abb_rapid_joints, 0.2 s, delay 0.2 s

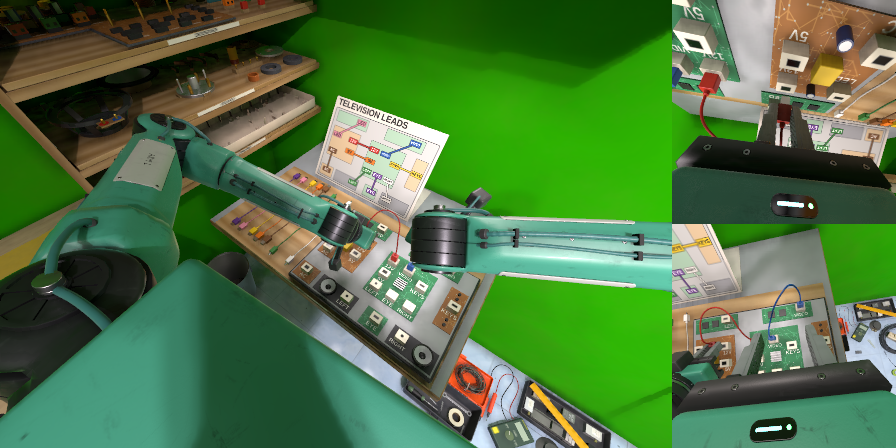R joints 92 12 -103 119 49 -95 -64, 511 28 249, 64 -6 -77, -10 -100 0, 55. L joints 76 53 -110 120 24 -60 87, 562 224 98, 61 -6 -79, 10 99 0, 17. Torso joints 758. Base. Head 32 50. Camera 121 43 704, 54 34 -77, 53 -85 0
T_ROB_R: MoveAbsJ [92.4,11.7,-103.1,119.3,49.5,-95.0,-64.2], vmax, fine, tool0;
T_ROB_R: g_MoveTo 55.1;
T_ROB_L: MoveAbsJ [76.2,52.8,-110.4,120.4,23.5,-59.7,87.3], vmax, fine, tool0;
T_ROB_L: g_MoveTo 17.0;
Set_torso [757.7];
Set_base [0.0,0.0,0.0];
Set_head [32.1,49.8];

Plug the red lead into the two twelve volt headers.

T_ROB_L: MoveAbsJ [75.4,52.6,-110.4,120.1,22.2,-59.7,87.8], vmax, fine, tool0;
T_ROB_L: g_MoveTo 0.4;
Set_head [32.1,49.7];
